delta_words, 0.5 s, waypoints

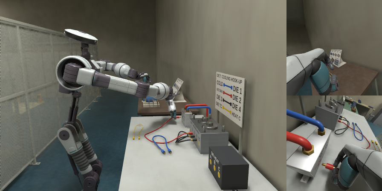R 266 573 1874, 22 95 22, -11 24 -96, 0, tips 24 45 133, 28 68 135, 9 56 78. L 57 308 2209, 50 83 25, -30 44 -84, 9, tips 24 -37 133, 26 -79 135, 9 -54 93. Base. Camera 619, -1 19 98, 100 3 0

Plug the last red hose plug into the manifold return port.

R right 9 up 2 near 1 tipaway 0t504525486i505477484m500500500 L right 0 open 1t500501500i499500500m500500500 B500500500
